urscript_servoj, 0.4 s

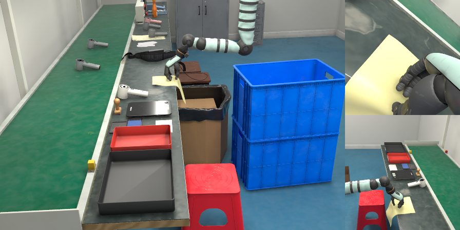R joints 2 -5 111 0 -74 0, 420 2 17, -10 0 -100, 99 -3 -10, 18, tips 15 33 124, 22 68 126, 5 65 125, -12 62 122, -32 64 109. Torso joints 267. Base. Camera 463 2209 792, -1 -91 -42, -100 3 -4
servoj([0.0308, -0.0926, 1.9309, 0.0028, -1.2891, -0.0027])
rq_move(206)
set_thumb([0.015, 0.033, 0.124])
set_index([0.022, 0.068, 0.126])
set_middle([0.005, 0.065, 0.125])
set_ring([-0.012, 0.062, 0.122])
set_little([-0.032, 0.064, 0.109])
set_torso([0.267])
set_base([0.000, 0.000, 0.0000])

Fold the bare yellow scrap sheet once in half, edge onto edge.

servoj([0.0254, -0.1012, 1.9329, 0.0204, -1.2835, -0.0168])
rq_move(255)
set_thumb([0.017, 0.056, 0.115])
set_index([0.021, 0.053, 0.121])
set_middle([0.005, 0.058, 0.123])
set_ring([-0.012, 0.061, 0.122])
set_little([-0.032, 0.062, 0.109])
